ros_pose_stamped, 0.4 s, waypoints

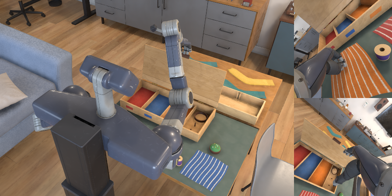R 588 7 422, 0 0 -100, 100 0 0, 96, tips 15 -12 123, 21 106 124, 4 106 125, -13 107 122, -28 104 102. L 374 210 23, 2 0 -100, -100 1 -2, 0, tips 15 -66 109, 21 -47 119, 5 -41 111, -13 -87 122, -27 -88 110. Base. Camera -506 -506 1207, 64 40 -66, 53 -85 0
right_pose: {position: {x: 0.5876, y: 0.0075, z: 0.4224}, orientation: {x: 0.707, y: 0.707, z: -0.001, w: 0.000}}
right_gripper: {position: 0.0960}
right_thumb: {thumb_x: 0.0149, thumb_y: -0.0120, thumb_z: 0.1231}
right_index: {index_x: 0.0211, index_y: 0.1056, index_z: 0.1242}
right_middle: {middle_x: 0.0039, middle_y: 0.1062, middle_z: 0.1253}
right_ring: {ring_x: -0.0125, ring_y: 0.1067, ring_z: 0.1216}
right_little: {little_x: -0.0282, little_y: 0.1043, little_z: 0.1022}
left_pose: {position: {x: 0.3735, y: 0.2104, z: 0.0226}, orientation: {x: -0.704, y: 0.710, z: -0.008, w: 0.009}}
left_gripper: {position: 0.0000}
left_thumb: {thumb_x: 0.0148, thumb_y: -0.0659, thumb_z: 0.1094}
left_index: {index_x: 0.0211, index_y: -0.0472, index_z: 0.1191}
left_middle: {middle_x: 0.0052, middle_y: -0.0407, middle_z: 0.1115}
left_ring: {ring_x: -0.0127, ring_y: -0.0875, ring_z: 0.1220}
left_little: {little_x: -0.0269, little_y: -0.0878, little_z: 0.1095}
base: {forward: 0.0000, left: 0.0000, turn_left: 0.000}

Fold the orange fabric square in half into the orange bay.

right_pose: {position: {x: 0.5879, y: 0.0074, z: 0.4223}, orientation: {x: 0.707, y: 0.707, z: -0.001, w: 0.000}}
left_pose: {position: {x: 0.3711, y: 0.2102, z: 0.0177}, orientation: {x: -0.705, y: 0.710, z: -0.008, w: 0.009}}
left_gripper: {position: 0.0582}
left_thumb: {thumb_x: 0.0117, thumb_y: -0.0096, thumb_z: 0.1247}
left_index: {index_x: 0.0221, index_y: -0.0812, index_z: 0.1261}
left_middle: {middle_x: 0.0032, middle_y: -0.0828, middle_z: 0.1234}
left_ring: {ring_x: -0.0127, ring_y: -0.0879, ring_z: 0.1220}
left_little: {little_x: -0.0277, little_y: -0.0896, little_z: 0.1088}
base: {forward: 0.0001, left: -0.0001, turn_left: 0.000}
